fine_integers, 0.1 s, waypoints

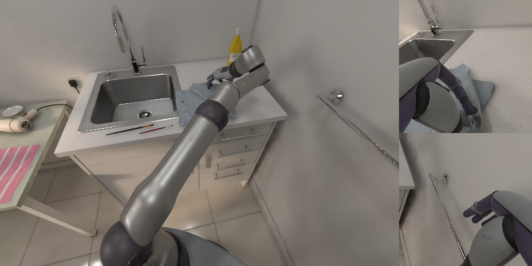R 395 -242 1225, 0 0 -100, 98 -20 0, 106, tips 16 -12 136, 28 115 137, 6 116 138, -18 116 134. L 743 258 970, 31 1 -95, -3 -100 -2, 30, tips 15 -35 138, 22 -47 128, 5 -116 138, -18 -116 134. Head 27 49. Camera 40 35 1442, 59 30 -75, 45 -89 0
39545,-24244,122502,24338,19851,0,10560,1641,-1207,13575,2838,11470,13733,550,11558,13784,-1762,11578,13387,74311,25756,96978,-30852,591,-4827,2983,1542,-3539,13788,2226,-4730,12836,550,-11613,13770,-1766,-11624,13396,4693,8483

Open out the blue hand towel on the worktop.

39544,-24245,122502,24344,19858,3,10560,1640,-1205,13575,2838,11469,13733,550,11557,13784,-1762,11577,13388,76848,22376,96381,-30459,3640,-5027,1480,1677,-4081,13653,2158,-4187,12490,550,-11608,13776,-1741,-11648,13400,4668,8486
